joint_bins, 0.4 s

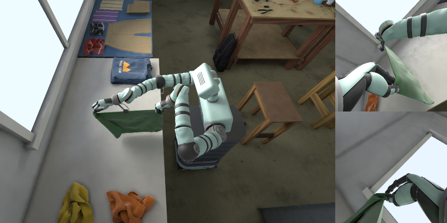R joints 104 19 -43 54 28 -50 61, 792 73 1104, 71 23 -67, 64 21 74, 0, tips 11 39 103, 19 48 105, 3 39 103. L joints 138 63 -70 121 142 -127 141, 428 87 1103, 0 1 -100, -99 -15 0, 0, tips 14 -29 105, 18 -42 105, 3 -39 105. Torso joints 131. Base. Camera 475 600 1932, -9 -53 -85, -100 7 6

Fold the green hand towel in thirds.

128 128 128 128 128 128 128 0 128 128 128 128 128 128 128 128 128 128 128 128 128 128 128 128 0 128 128 128 128 128 128 128 128 128 128 128 128 128
